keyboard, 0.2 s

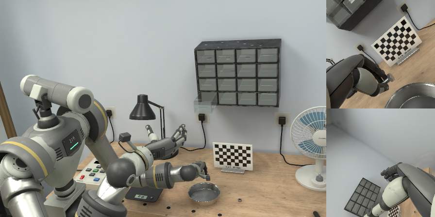R -44 436 898, 9 -16 98, 99 10 -8, 81, tips 13 -10 103, 18 89 104, 3 89 105, -11 90 102, -24 88 86. L 86 961 1425, 20 90 39, -30 44 -85, 5, tips 12 -29 105, 20 -46 106, 5 -46 105, -9 -35 47, -18 -35 43. Camera 1055, -4 39 92, 99 11 0

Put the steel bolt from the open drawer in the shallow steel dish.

L> a3 f3 s23 i5 e5 l1 x5
